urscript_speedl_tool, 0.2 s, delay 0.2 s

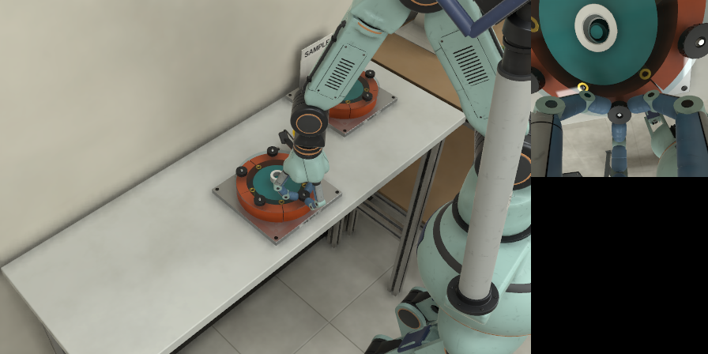R 92 1039 935, 0 100 0, 100 0 2, 22, tips 0 -19 132, 17 9 133, -16 8 132. Base. Camera 1932, 0 72 69, 100 -1 0

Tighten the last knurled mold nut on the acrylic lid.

speedl(in_tool([0.000, 0.000, 0.000, 0.00, 0.00, 0.00]), a=5)
rq_move(191)
set_thumb([0.000, -0.011, 0.001])
set_index([0.013, 0.012, 0.001])
set_middle([-0.019, 0.015, 0.001])
set_base([0.000, 0.000, 0.00])
